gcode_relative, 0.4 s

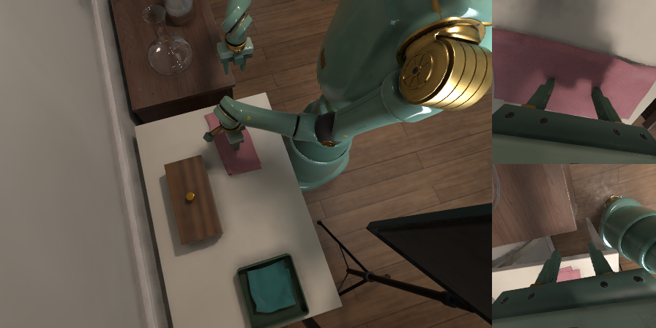R 413 -83 909, 6 2 -100, -94 -32 -7, 50. L 410 159 834, 0 0 -100, 41 -91 0, 67. Base. Camera 351 517 1738, 1 -28 -96, -100 -4 0

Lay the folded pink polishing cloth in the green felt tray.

T2 G91 G1 X0.0 Y0.0 Z0.0 A0.0 B0.0 C0.0 S60.5
